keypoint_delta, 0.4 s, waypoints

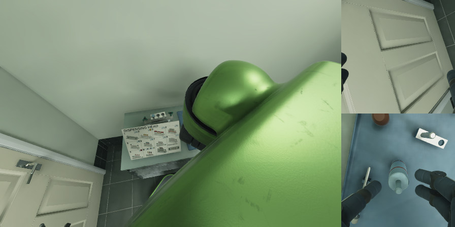R 322 899 665, 0 100 0, 62 0 -78, 44, tips 0 -31 146, 12 30 146, -12 30 146. L -572 808 -163, -65 71 28, 65 71 -27, 126, tips 0 75 145, 12 -74 147, -12 -74 147. Base. Head -52 55. Camera 992, 0 82 57, 100 0 0

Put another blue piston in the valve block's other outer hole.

R499518501501499500501500500t500500500i500500500m500500500 L500500500 B500500500 E500500
